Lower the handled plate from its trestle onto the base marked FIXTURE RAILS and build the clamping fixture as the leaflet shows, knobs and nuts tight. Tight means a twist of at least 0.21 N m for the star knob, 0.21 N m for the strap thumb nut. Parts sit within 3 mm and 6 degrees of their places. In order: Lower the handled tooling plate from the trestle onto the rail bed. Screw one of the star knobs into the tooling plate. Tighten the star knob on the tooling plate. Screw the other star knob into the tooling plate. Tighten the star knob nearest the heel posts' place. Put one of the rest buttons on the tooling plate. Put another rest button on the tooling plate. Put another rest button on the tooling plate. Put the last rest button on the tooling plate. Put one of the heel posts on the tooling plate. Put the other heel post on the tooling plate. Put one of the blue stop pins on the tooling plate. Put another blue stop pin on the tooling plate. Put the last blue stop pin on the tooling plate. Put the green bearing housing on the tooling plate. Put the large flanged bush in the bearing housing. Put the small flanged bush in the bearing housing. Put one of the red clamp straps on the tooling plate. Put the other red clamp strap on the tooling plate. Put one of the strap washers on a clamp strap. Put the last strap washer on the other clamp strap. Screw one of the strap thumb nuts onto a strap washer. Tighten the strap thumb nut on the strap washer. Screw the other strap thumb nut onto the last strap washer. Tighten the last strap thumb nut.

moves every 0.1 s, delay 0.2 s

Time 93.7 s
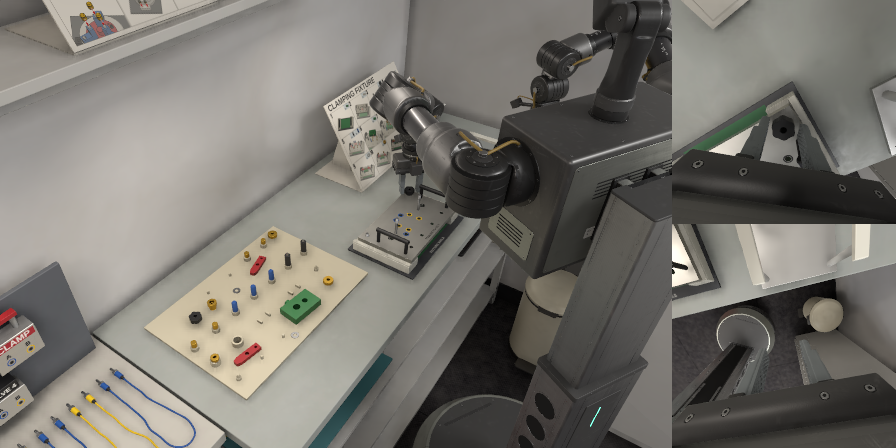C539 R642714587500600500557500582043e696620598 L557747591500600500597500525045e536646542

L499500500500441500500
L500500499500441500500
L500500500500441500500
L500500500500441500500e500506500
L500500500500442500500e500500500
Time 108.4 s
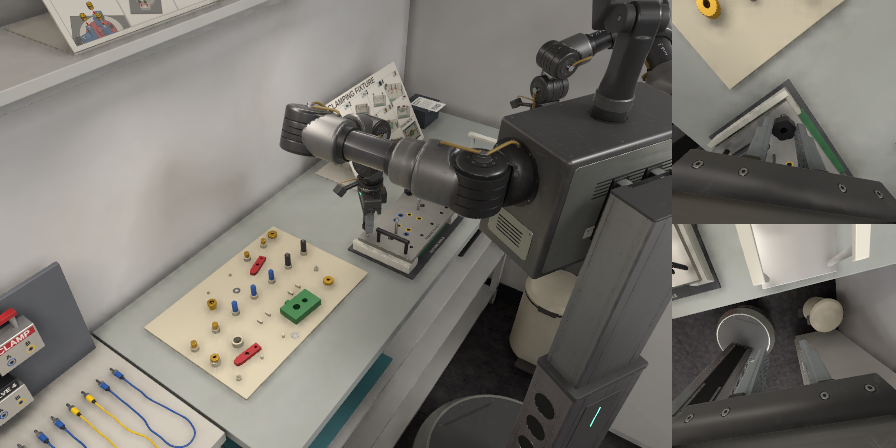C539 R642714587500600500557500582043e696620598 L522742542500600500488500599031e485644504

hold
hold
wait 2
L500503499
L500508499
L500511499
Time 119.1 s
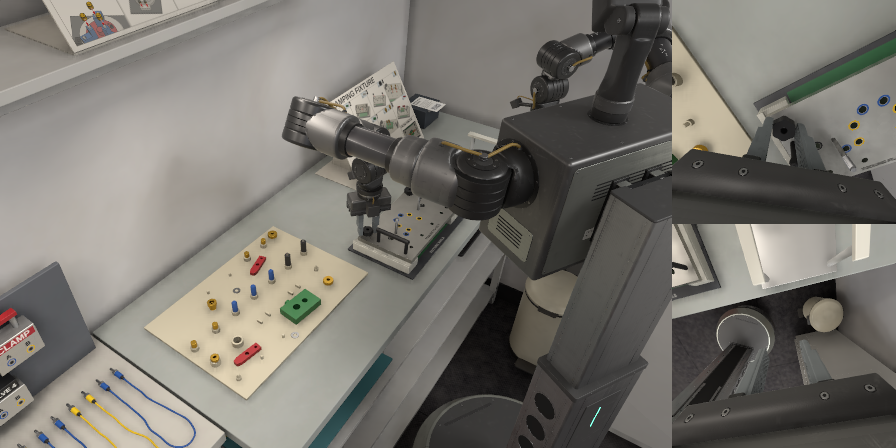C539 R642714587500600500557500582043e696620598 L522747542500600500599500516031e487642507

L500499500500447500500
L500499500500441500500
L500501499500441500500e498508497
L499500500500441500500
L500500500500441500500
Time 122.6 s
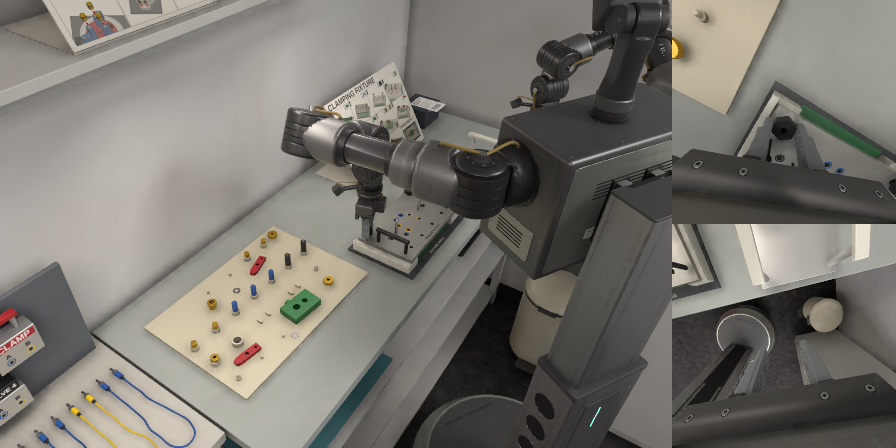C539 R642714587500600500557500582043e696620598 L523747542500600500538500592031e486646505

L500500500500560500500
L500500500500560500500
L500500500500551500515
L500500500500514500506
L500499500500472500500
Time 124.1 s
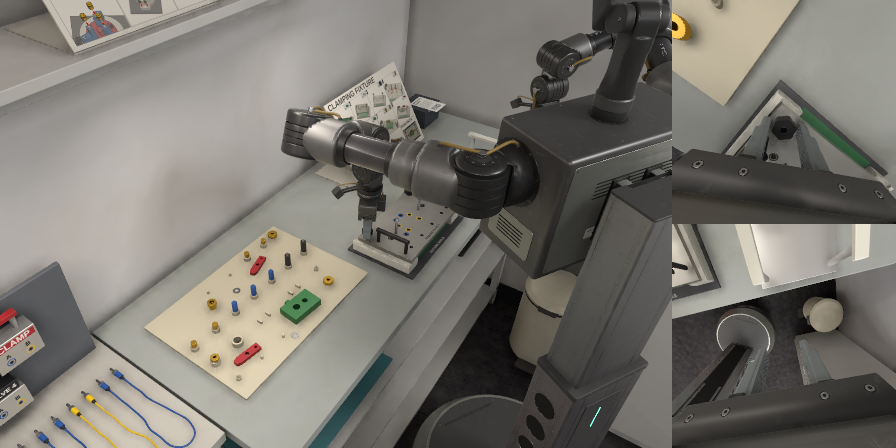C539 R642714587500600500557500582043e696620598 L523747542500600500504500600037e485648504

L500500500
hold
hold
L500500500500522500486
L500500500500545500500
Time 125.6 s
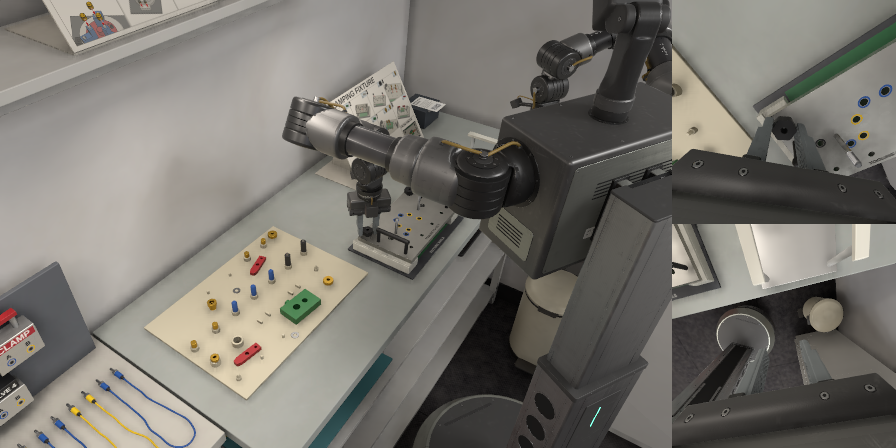C539 R642714587500600500557500582043e696620598 L522747542500600500600500507031e487642507

L500500500500447500500
L500501499500441500500
L499500500500441500500e498508497
L500500500500441500500
L500500500500441500500
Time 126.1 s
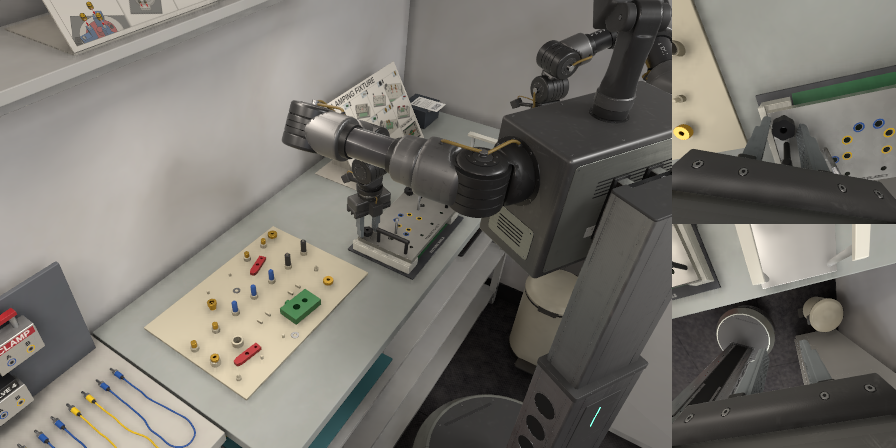C539 R642715587500600500557500582043e695620598 L523747542500600500581500558037e486644506

L500500499500440500500
L500500500500441500500e499506498
L500500500500448500486
L500500500500486500500
L500500500499527500500
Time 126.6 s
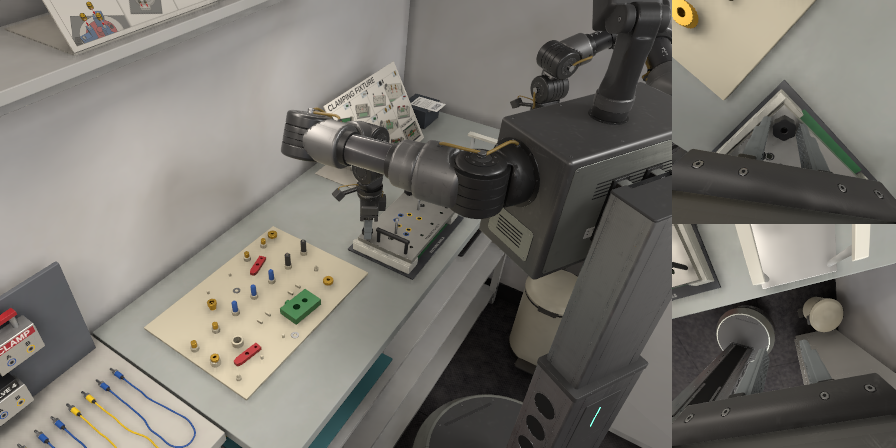C539 R642714587500600500557500582043e696620598 L523747542500600500494500600037e485648504

L500500500500553500500e503492505
L500500500500560500500
L500500500500560500500
L500500500500559500500
L500500500500558500500e503491505
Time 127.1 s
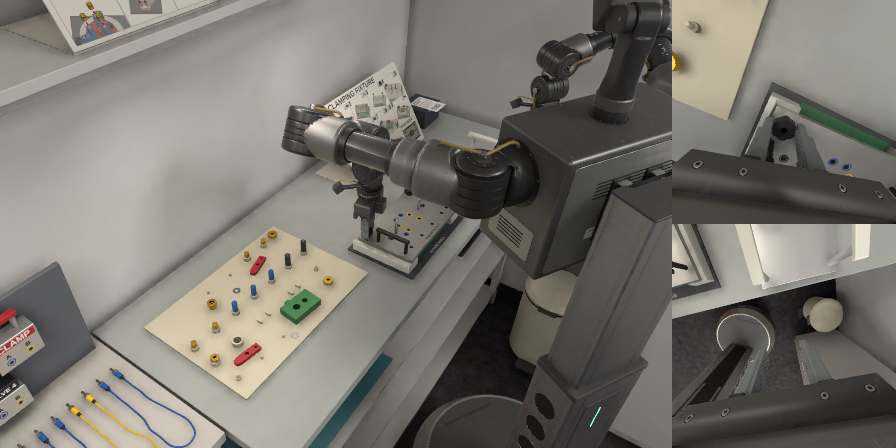C539 R642714587500600500557500582043e696620598 L523747542500600500548500588031e486646505

L500500500500559500500
L500500500500559500500
L500500500500552500515
L500500500500514500506
L501500500500472500500e499502499
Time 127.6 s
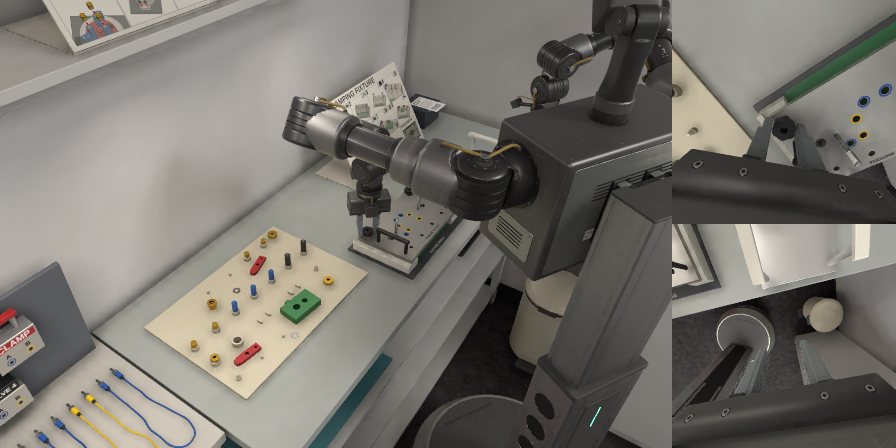C539 R642714587500600500557500582043e696620598 L522747542500600500600500507031e487642507

L500500500500447500500
L500499500500441500500
L500500499500441500500
L500500500500440500500e498505497
L500500500500441500500
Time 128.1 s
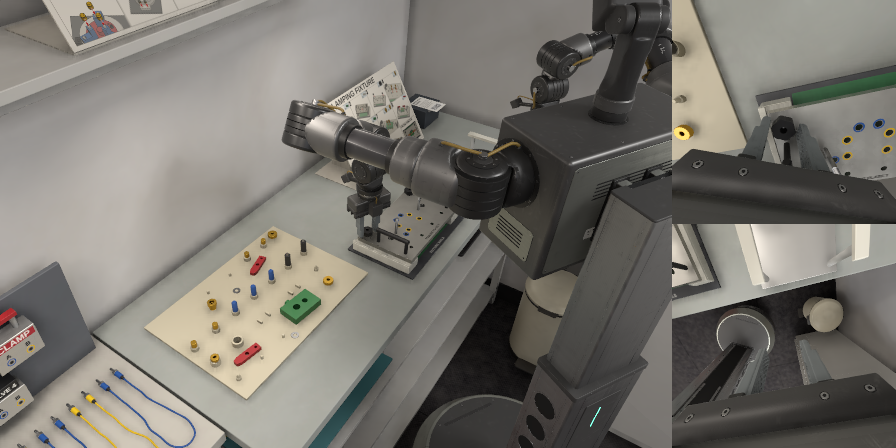C539 R642715587500600500557500582043e696620598 L523747542500600500581500558037e486644506

L500500500500441500500
L500500500500441500500
L500500500500448500486
L500500500500486500500
L500500500500527500500e501494502
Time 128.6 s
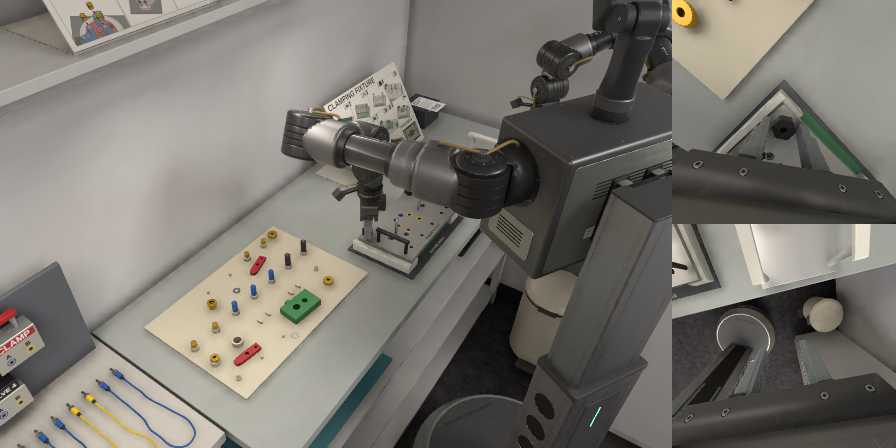C539 R642715587500600500557500582043e696620598 L523747542500600500494500600037e485648504

L500500500500554500500
L500500500500559500500
L500500500500560501492
L500500500500559501500e504489507
L500500500500559501500
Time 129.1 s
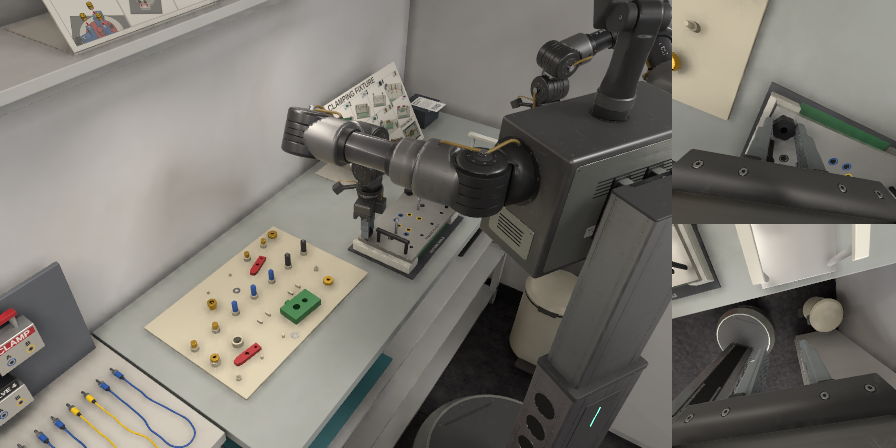C539 R642715587500600500557500582043e695620598 L523747542500600500547500588031e486647505

L500500500500559500500
L500500500500560500500
L500500500500552500515
L500500500500514500507e501496502
L500500500500472500500
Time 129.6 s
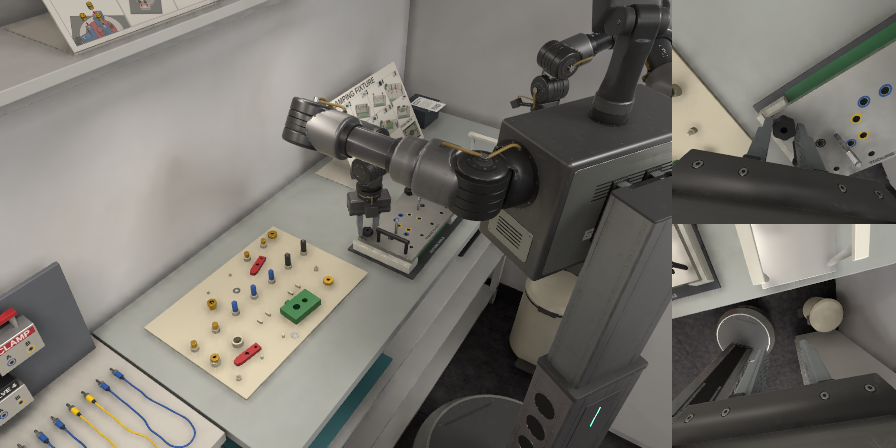C539 R642714587500600500557500582043e696620598 L522747542500600500600500506030e487642507

L500500500500447500500
L500500500500442500500
L500500500500441500500e498507497
L500500500500441500500
L500500500500441500500
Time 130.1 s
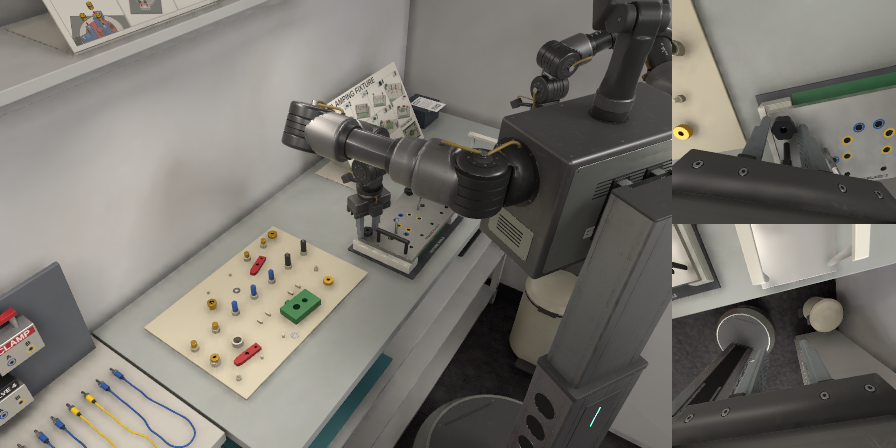C539 R642715587500600500557500582043e696620598 L523747542500600500581500558037e486644506

L500500499499441500500
L500500500500441500500e499506498
L500500500500449500486
L500500500500486500500
L500500500500527500500
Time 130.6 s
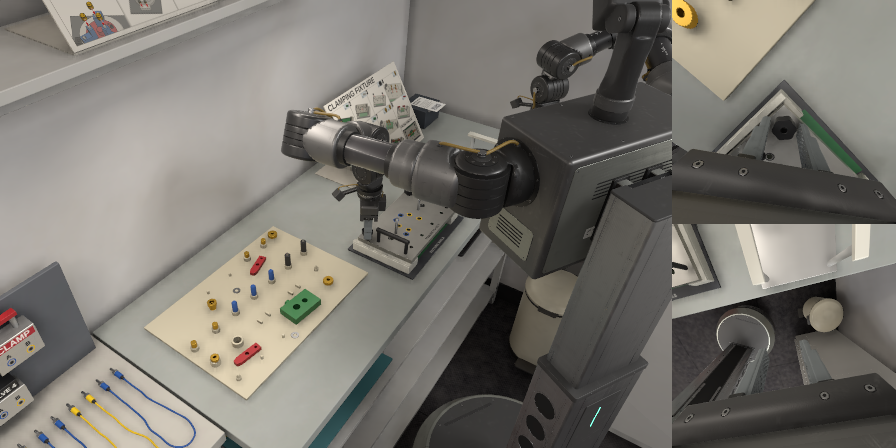C539 R642714587500600500557500582043e696620598 L523747542500600500494500600037e485648504

L500500500500553500500
L500500500500559500500e503492505
L500500500500559500492
L500500500500559500500
L500500500500559500500e504490506
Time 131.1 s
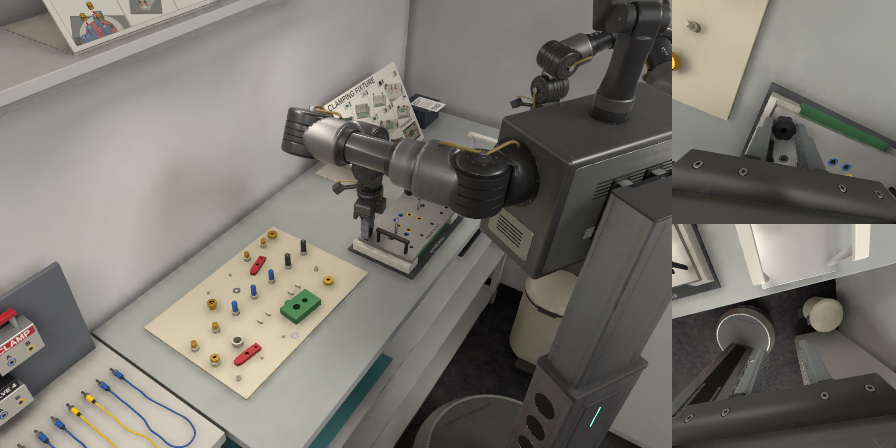C539 R642714587500600500557500582043e696620598 L523747542500600500547500588031e486647505

L500500500500560501500
L500500500500560501500
L500500500500555500500
L500500500500536500500
L500500500500515500500
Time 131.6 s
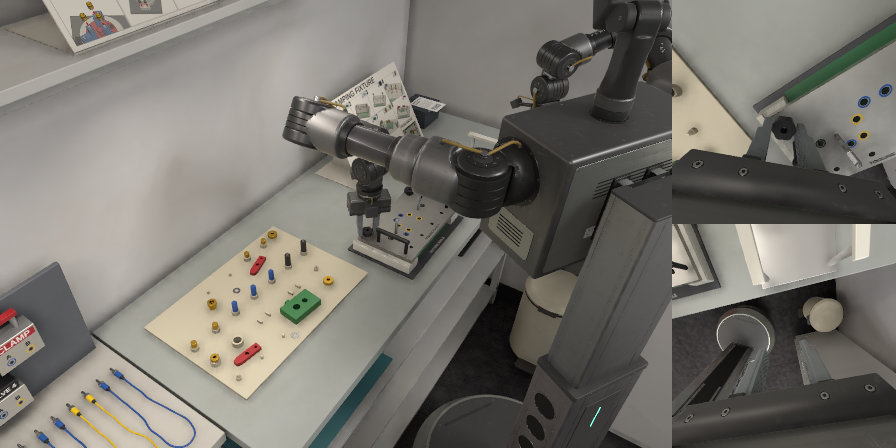C539 R642714587500600500557500582043e695620598 L522747542500600500600500506031e487642507

hold
hold
L501500500500478500515
L501500500500455500506e499505499
L501500500500442500500
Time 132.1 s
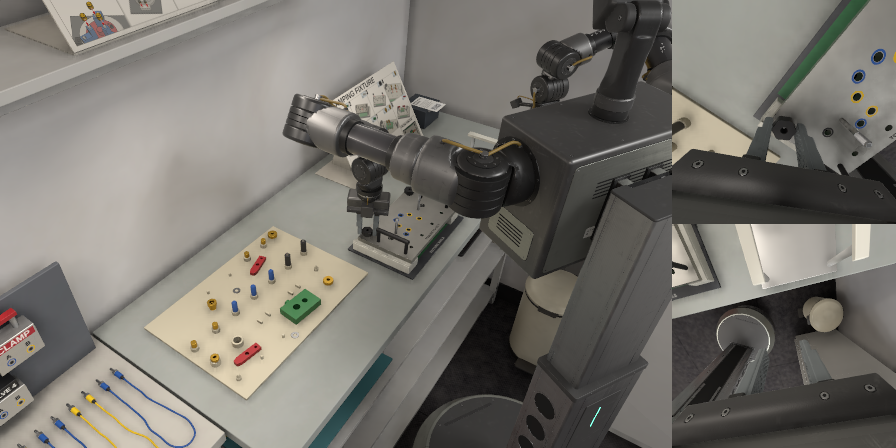C539 R642714587500600500557500582043e695620598 L522747542500600500599500485031e487641508

L500500500500441500500
L500500500500440500500
L499500500500441500500e498506497
L499500499500441500500
L500499500500441500500
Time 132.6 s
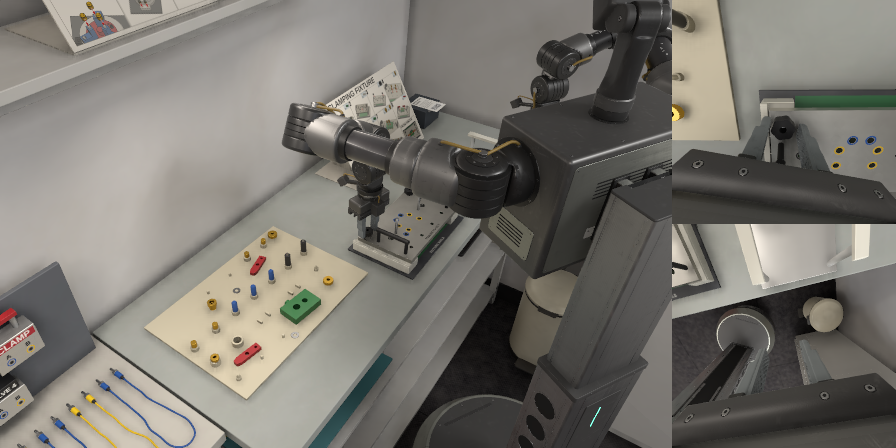C539 R642714587500600500557500582043e696620598 L523747542500600500568500574037e486645506

L501499500500441500500
L500500500500449500486
L500501499500486500500e500500500
L500500500500528500500
L500500500500553500500
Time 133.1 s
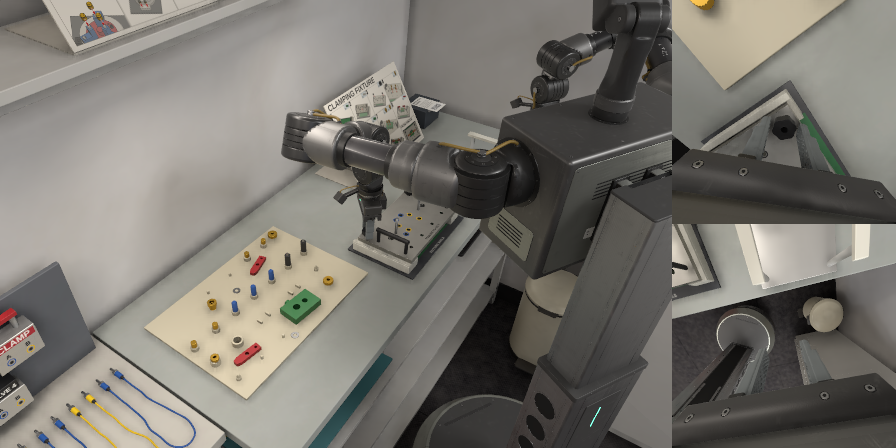C539 R642714587500600500557500582043e696620598 L523747542500600500481500598037e485649504

L500500500500559500500
L500500500499559500500e503490505
L500500500500559500500
L500500500500559501500
L500500500500560501500
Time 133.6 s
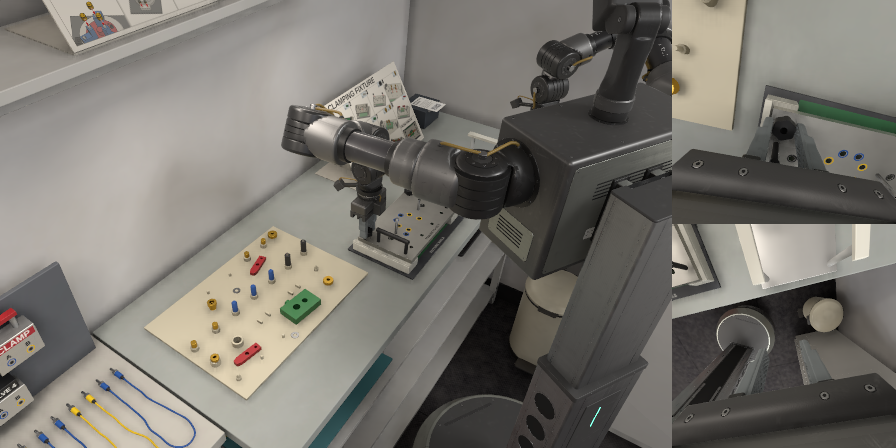C539 R642714587500600500557500582043e696620598 L523747542500600500564500577031e486646505

L500500500500559500500e503491506
L500500500500552500514
L500500500500514500506
L500500500500472500500
L500500500500446500500
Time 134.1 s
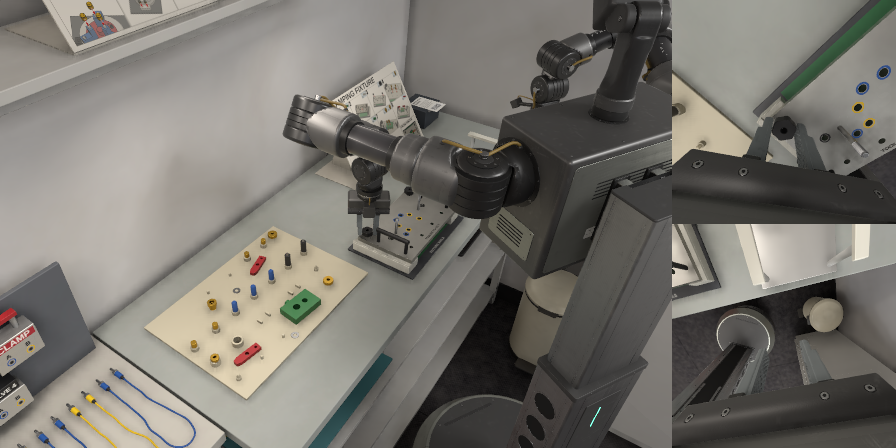C539 R642714587500600500557500582043e696620598 L522747542500600500600500493031e487642508

L500500499500441500500e498507497
L500499499500441500500
L500499500500441500500
L500500500500441500500
L500501500500441500500e499507498
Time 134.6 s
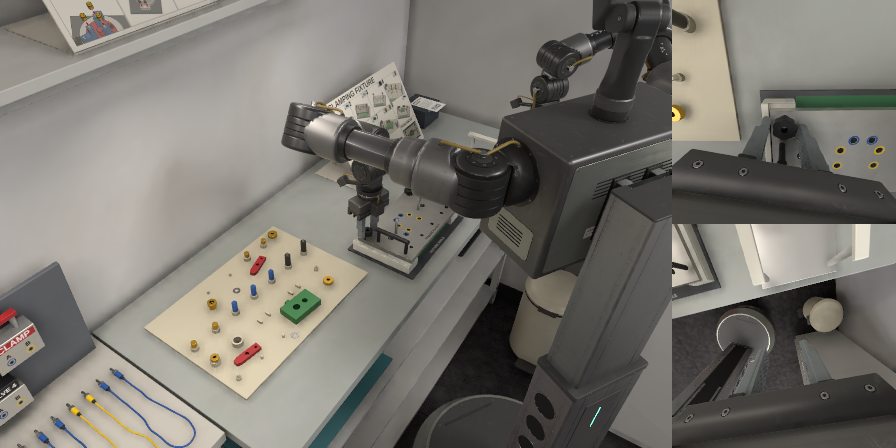C539 R642714587500600500557500582043e696620598 L523747542500600500568500573037e486645506

L500500500500441500500
L501500500500448500486
L501500500500485500500
L500500500500527500500
L500500500500554500500e502490504
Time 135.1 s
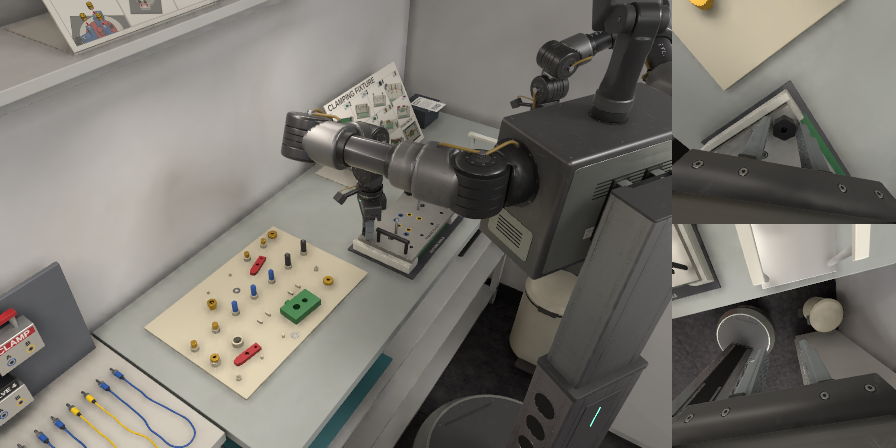C539 R642714587500600500557500582043e696620598 L523747542500600500481500598037e485649504

L500500500499559500500
L500500500500559500500
L500500500500559500500
L500500500500559500500e504490506
L500500500500559500500
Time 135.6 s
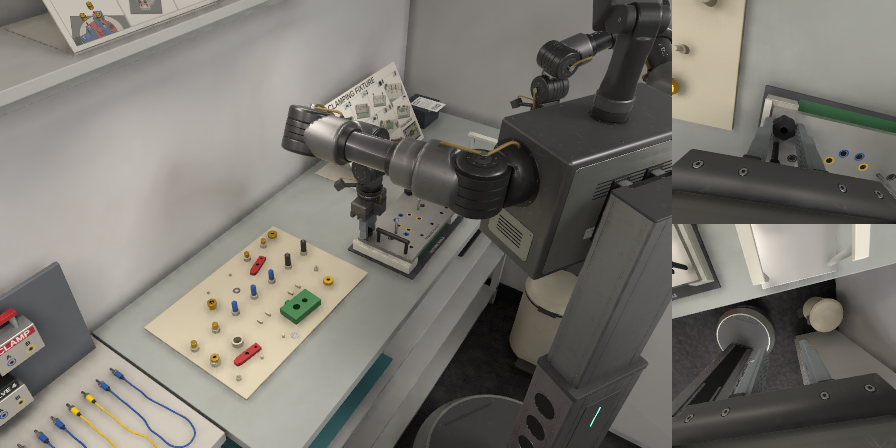C539 R642714587500600500557500582043e696620598 L523747542500600500565500576030e486646505

L500500500500559501500
L500500500500552500515
L500500500500514500507
L500499500500472500500
Re500500500 L500499500500447501500e498506497
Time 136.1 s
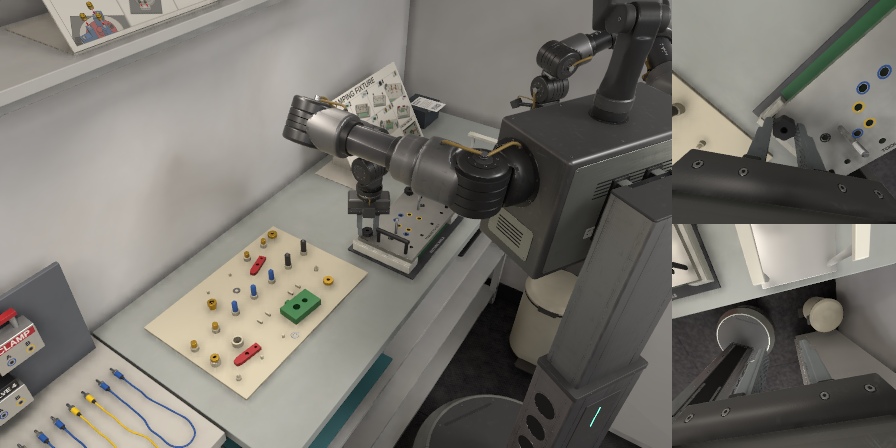C539 R642715587500600500557500582043e696620598 L523747542500600500600500494034e487642507

L500500500500441500500
L500500500500441500500
L500500500500441500500e499507498
L500500500500441500500
L500500500500441500500
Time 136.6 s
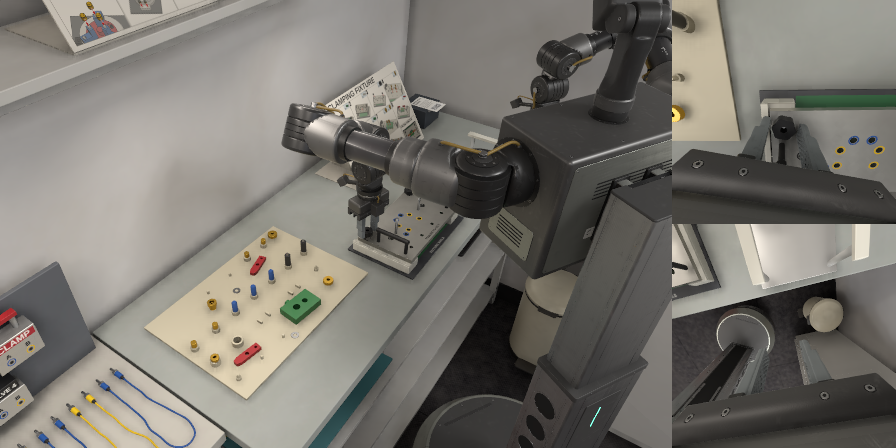C539 R642714587500600500557500582043e696620598 L523747542500600500568500573037e486645506

L500500500500441500500
L500500500500448500486e499505498
L500500500500486500500
L500500500500528500500
L501500500500553500500
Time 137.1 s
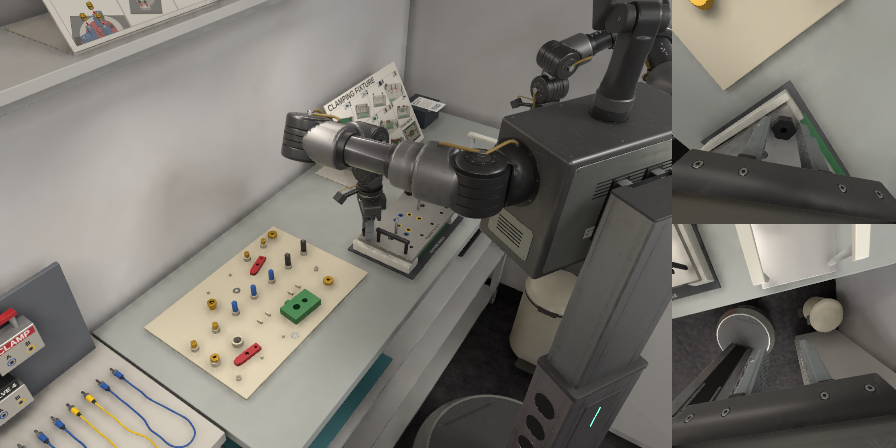C539 R642714587500600500557500582043e696620598 L522747542500600500481500598032e485649504

L501500500500559500500
L501500500500559500491e503491505
L501500500500560500500
L501500500500559500500
L501500500500559500500e504490505
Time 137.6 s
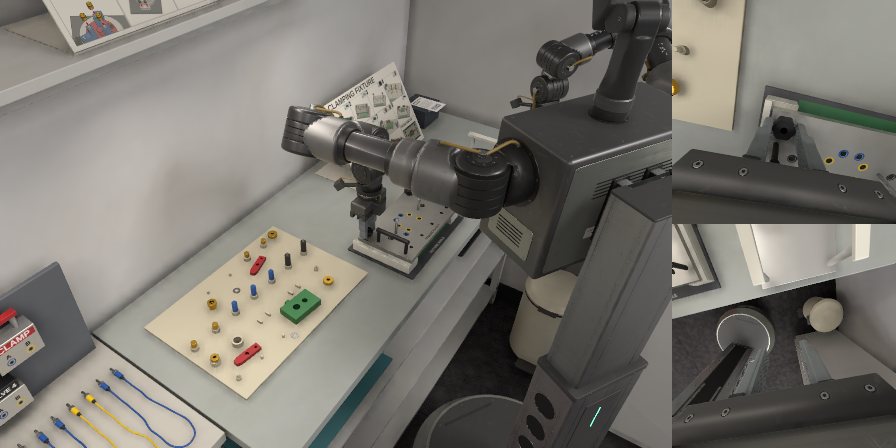C539 R642714587500600500557500582043e696620598 L522747542500600500564500576031e486646505

L500500500500558500500
L500500500500551500515
L500500500500515500506
L500500500500473500500
L500500499500447501500
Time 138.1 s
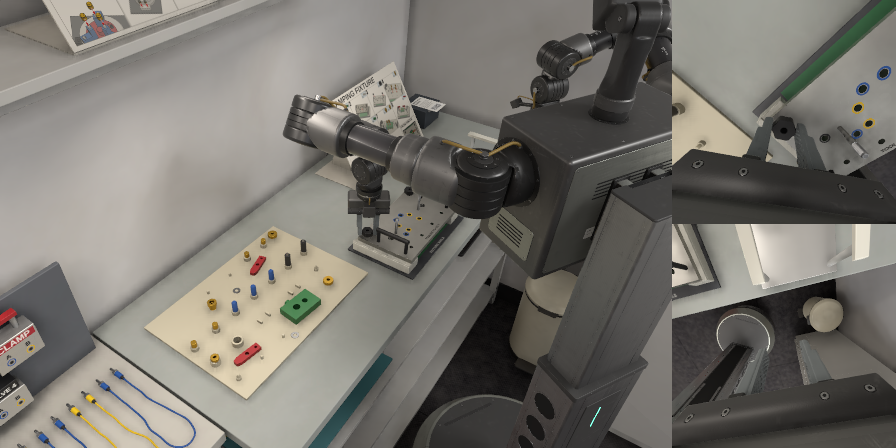C539 R642714587500600500557500582043e696620598 L523747542500600500600500494038e487642508

L500500499500440500500e498507497
L500500500500440500500
L500500501500441500500
L500500500500441500500
L500500499500441500500e499507498
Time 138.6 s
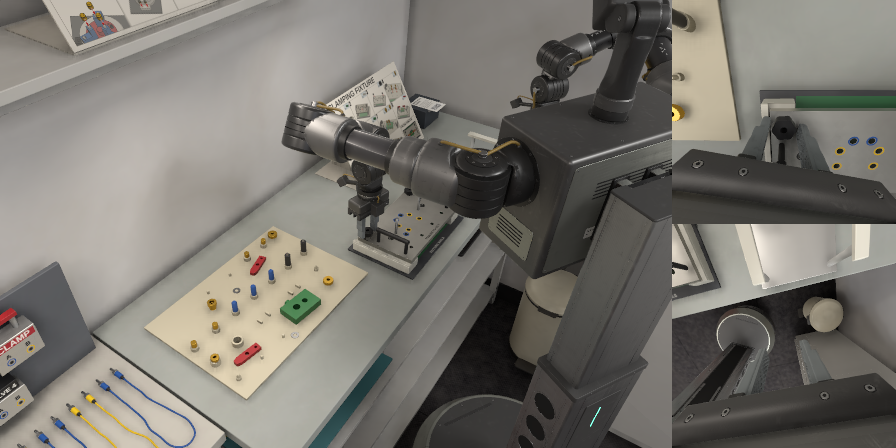C539 R642714587500600500557500582043e696620598 L523747542500600500568500573037e486645506

L500500499500441500500
L500500500500445500500
L500499500500463500500
L500500500
hold
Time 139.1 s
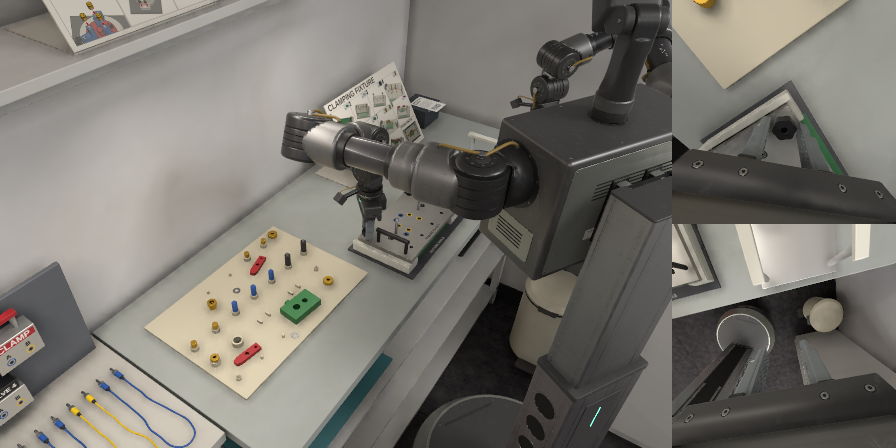C539 R642714587500600500557500582043e696620598 L523747542500600500477500597037e485649504

hold
hold
L500500500500522500486
L500500500500545500500e503492505
L500500500500558500500
L500499500500559500500
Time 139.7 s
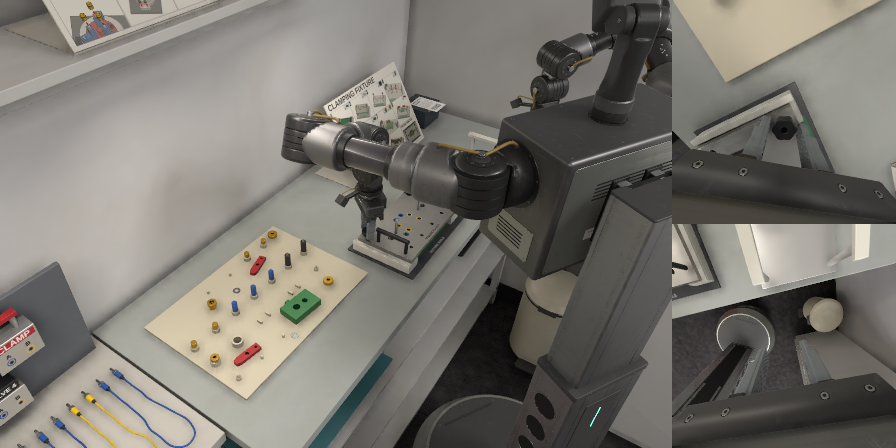C539 R642714587500600500557500582043e696620598 L523748542500600500480500598037e485649504

L500499500500559500500
L500499500500559500500
L500499500500559500491e504489506
L500499500500558500500
L500499500500559500500
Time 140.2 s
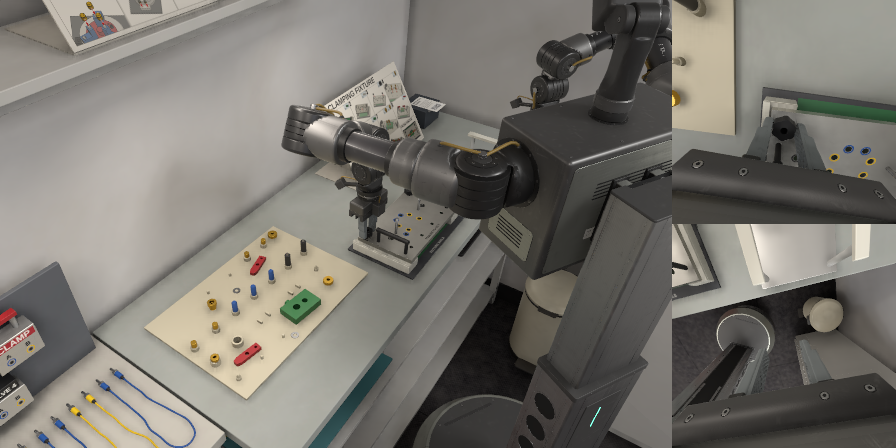C539 R642715587500600500557500582043e696620598 L523748542500600500572500569031e486646506

L500499500500553500514
L500499500500519500506
L501499500500479500500
Re500501500 L500500499500454500500e498505497
L500500499500449500500
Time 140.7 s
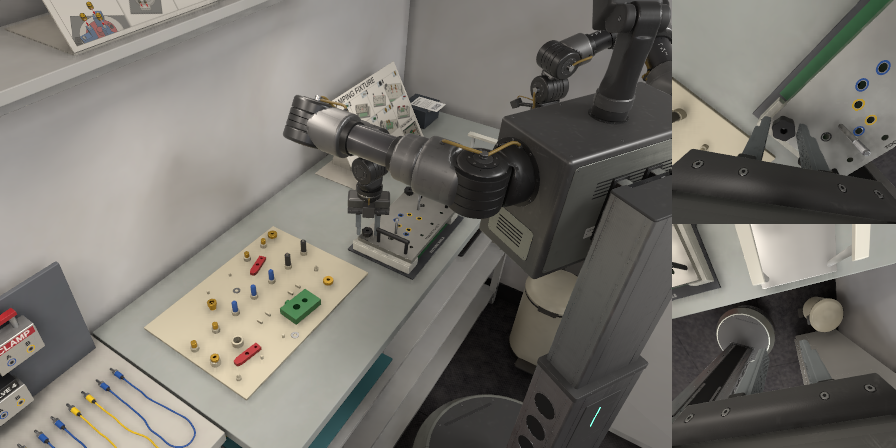C539 R642715587500600500557500582043e696620598 L523747542500600500600500495044e487642508

L500500500500449500500
L500500500500449500500
L500500500500449500500e498506497
L500500499500456500486
L500500500500490500500
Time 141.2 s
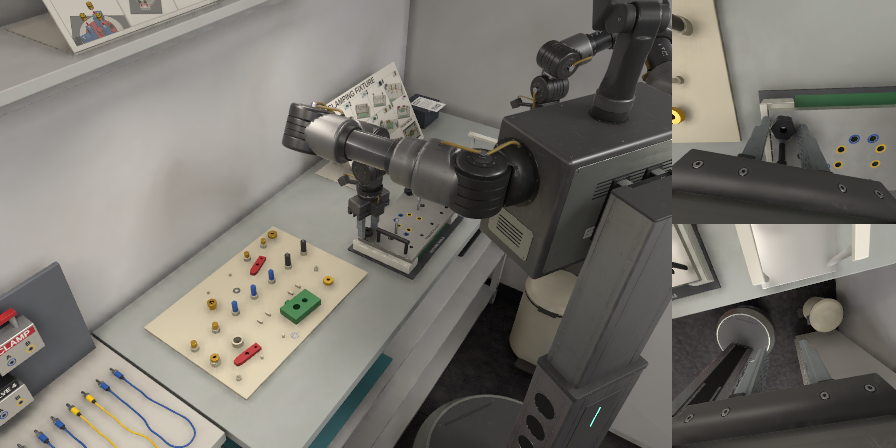C539 R642714587500600500557500582043e696620598 L523747542500600500571500571037e486646506

L500500500500529500500
L500500500500552501500
L500500500500553501500e504491506
L500500500500536500500
L500500500500517500500
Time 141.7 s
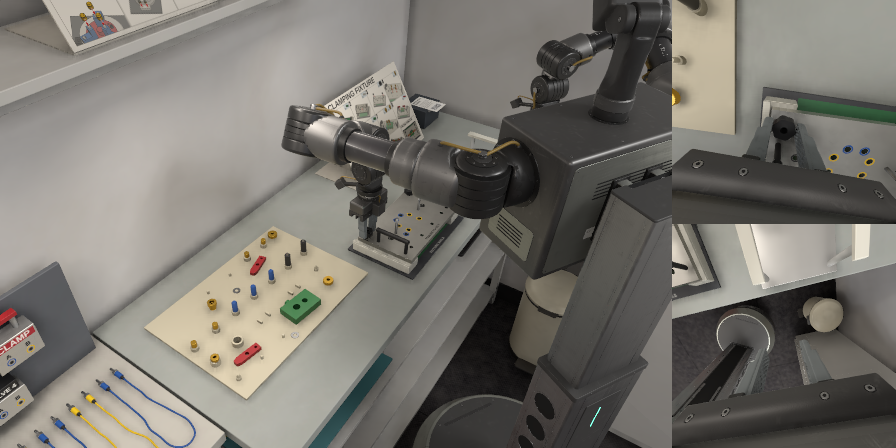C539 R642714587500600500557500582043e696620598 L523747542500600500571500570032e486646506

L500500500500505500500
hold
hold
L500500500500513500490
L500500500500524500500
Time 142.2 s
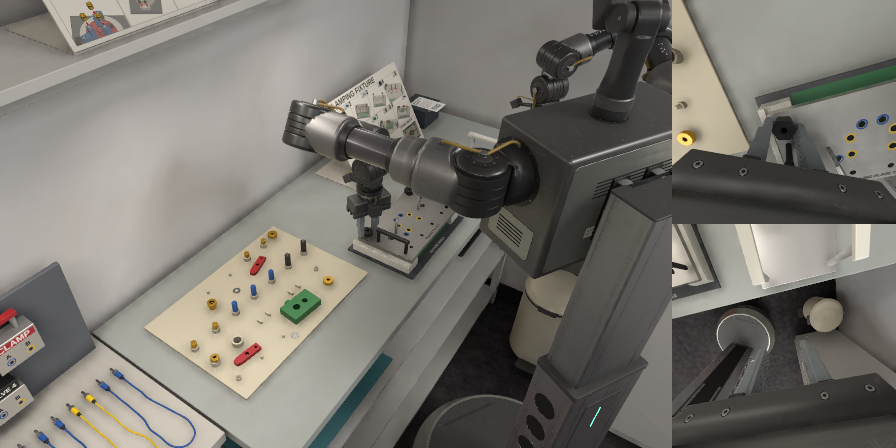C539 R642715587500600500557500582043e696620598 L522748542500600500590500544031e487644507

L500500500500531500500
L501500500500529500500
L501500500500520500490
L501500500500510500490
L500500500500503500490
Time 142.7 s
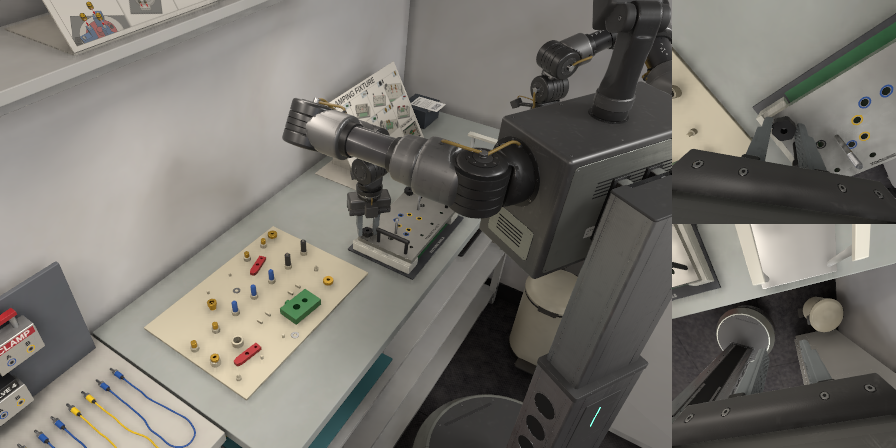C539 R642715587500600500557500582043e696620598 L522748542500600500599500511032e487643507

hold
L500500500500501500500
hold
hold
hold
hold
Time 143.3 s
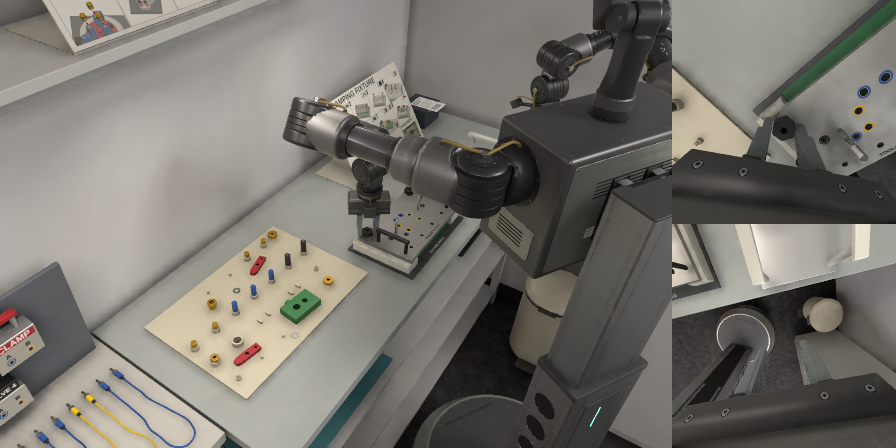C539 R642714587500600500557500582043e696620598 L522748542500600500600500503031e487643507

L501500500500510500500
L501500500500519500500e502495503
L501500500500517500500
hold
hold
hold
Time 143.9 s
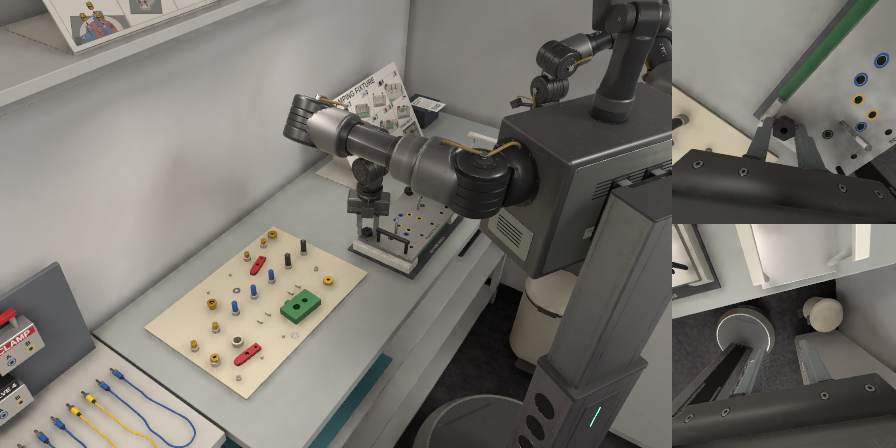C539 R642714587500600500557500582043e696620598 L522748542500600500599500486031e488641508

L501499500500500500515
L501499500500500500507
hold
L500500500
L499496500
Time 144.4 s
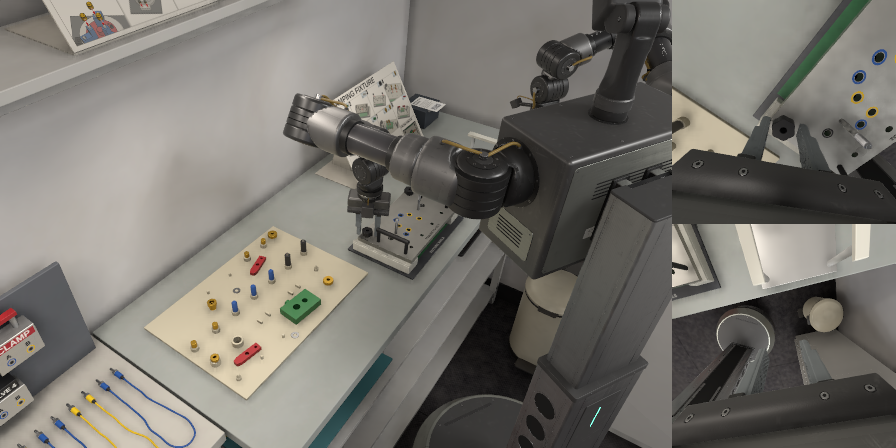C539 R642714587500600500557500582043e696620598 L523747542500600500599500485037e488641508

L499488500
L497479500
L494474499
L484475500
L472482500
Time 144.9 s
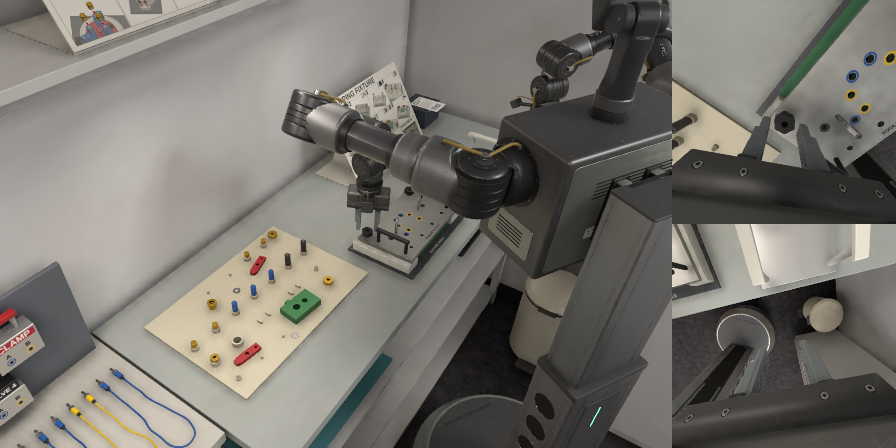C539 R642715587500600500557500582043e696620598 L522742542500600500599500485037e487638507

L459491500500499499496
L450499500500498499500e487496477
L445504499500498500500e487504477
L444505500e488510479
L443505499500498500495
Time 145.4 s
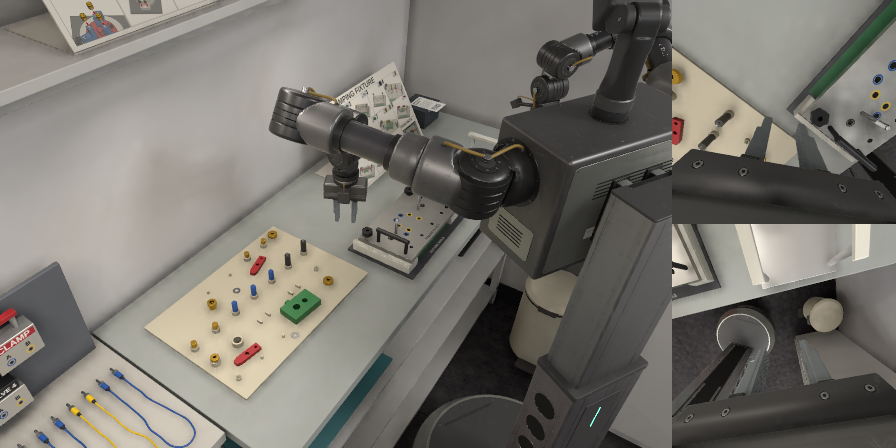C539 R642714587500600500557500582043e696620598 L504736542501600500599499486033e481633498

L444505500500498500500
L444505500
L444505500500499501500
L444505500500498501495e499512500
L445505500500498501500
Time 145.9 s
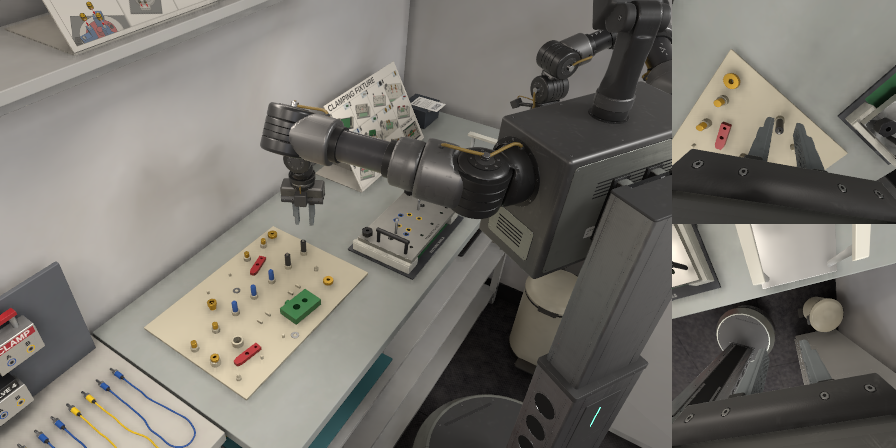C539 R642714587500600500557500582043e696620598 L476739542501600500599499488028e477637490

L450507500
L457508501501499501500e505517512
L472511500e505519509
L486512499
L496510500
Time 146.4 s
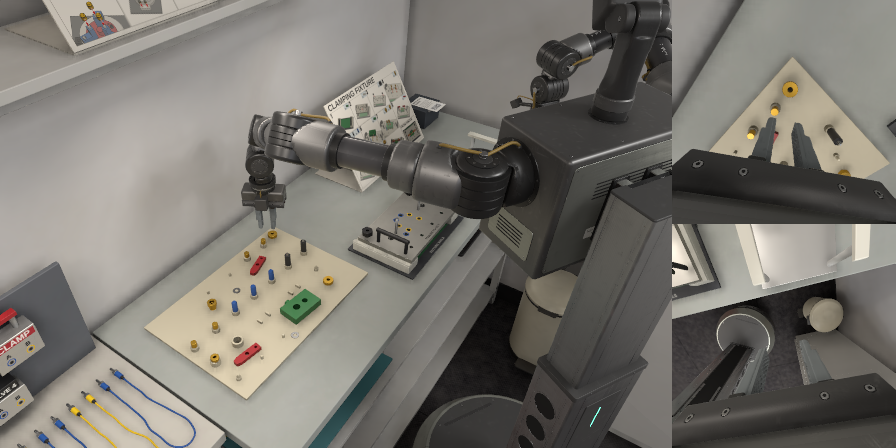C539 R642714587500600500557500582043e696620598 L452742542500600500600500491023e479643493

L499506501
hold
L500501500
hold
hold
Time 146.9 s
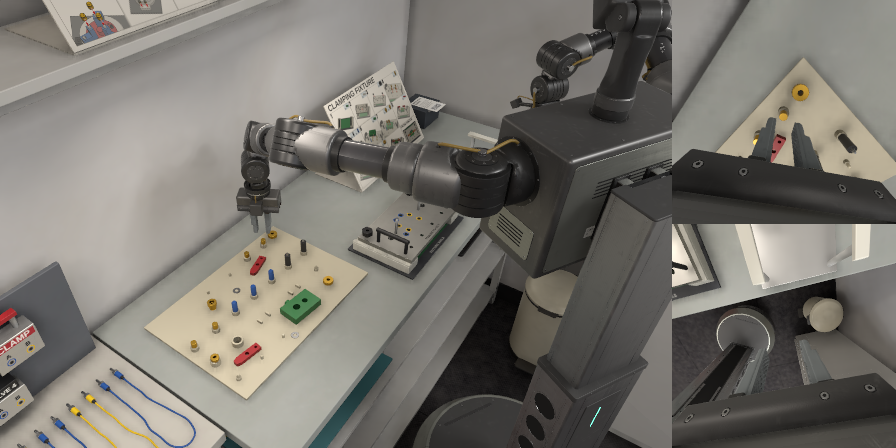C539 R642715587500600500557500582043e696620598 L449746542500600500600500491023e480648496

hold
L500510500
L500520500
L500526500499500500500
L500523500
L500515500
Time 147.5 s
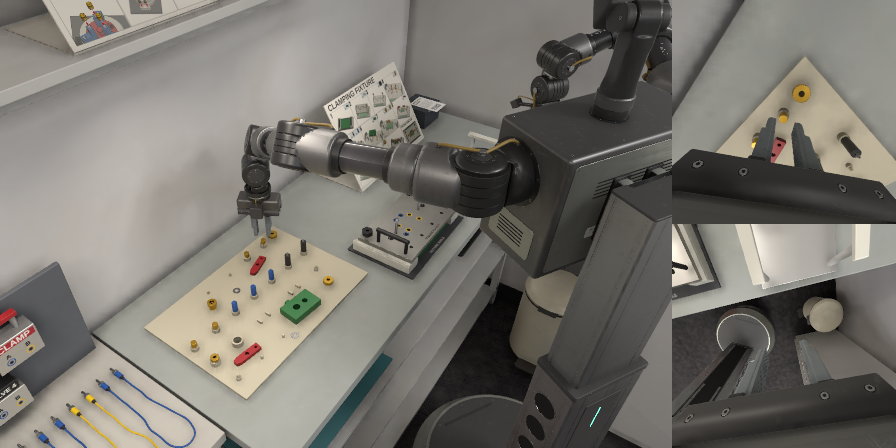C539 R642714587500600500557500582043e696620598 L449749542500600500600500491023e481651496

hold
hold
hold
L500500500500500500477
hold
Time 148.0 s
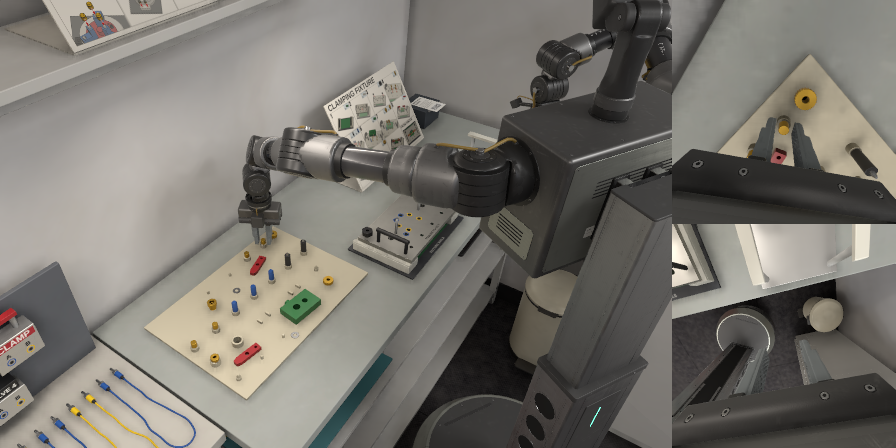C539 R642714587500600500557500582043e696620598 L449756542500600500600500491023e483656499

hold
hold
hold
hold
hold
hold
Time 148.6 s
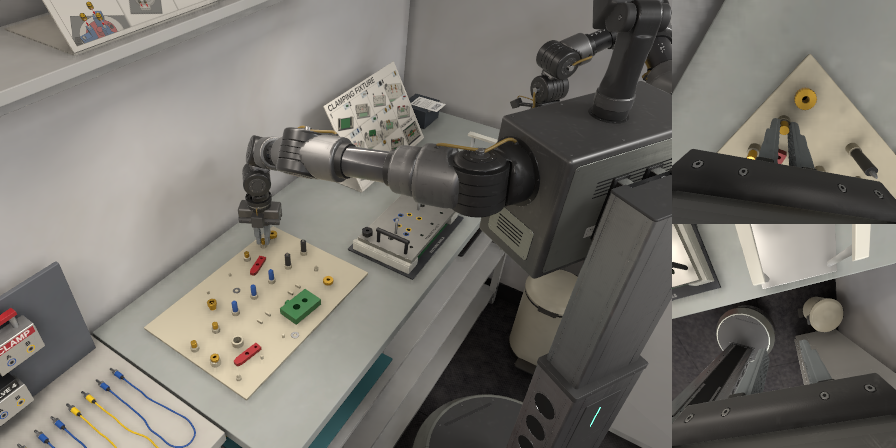C539 R642714587500600500557500582043e696620598 L449756542500600500600500491013e483656499

L500491500
L502483500
L510476501
L520474501
L535474502
L547478502
L555482503500500499500
